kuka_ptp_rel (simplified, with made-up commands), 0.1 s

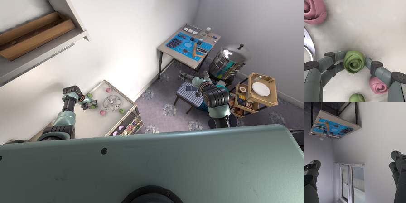R joints -18 19 140 3 -56 -73, 500 -269 1199, 91 0 -42, 0 100 0, 126, tips 0 -75 146, 12 74 147, -12 74 147. L joints 19 27 55 26 -77 -89, 482 474 874, 0 0 -100, -29 96 0, 33, tips 0 25 145, 12 -25 146, -12 -25 146. Torso joints 918. Base. Camera 115 -4 1658, 43 -3 -90, -7 -100 0

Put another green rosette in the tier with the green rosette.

L: PTP_REL {A1 -1.20, A2 0.98, A3 3.93, A4 0.92, A5 -2.56, A6 1.33}
L: GRIP(18.3)
